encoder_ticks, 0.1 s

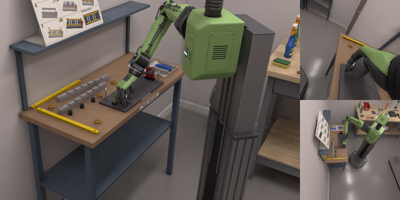R joints -57 81 115 -6 64, 296 -336 38, 2 10 -100, 91 42 6, 15, tips 14 29 124, 24 59 125, 6 60 125, -10 42 57. Torso joints 815. Base. Camera 642 1253 964, -25 -84 -49, -97 26 5
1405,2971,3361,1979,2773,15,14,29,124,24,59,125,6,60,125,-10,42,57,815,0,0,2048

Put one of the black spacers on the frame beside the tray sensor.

1403,2985,3364,1976,2785,0,15,37,123,23,54,124,6,57,124,-10,42,58,799,0,0,2048
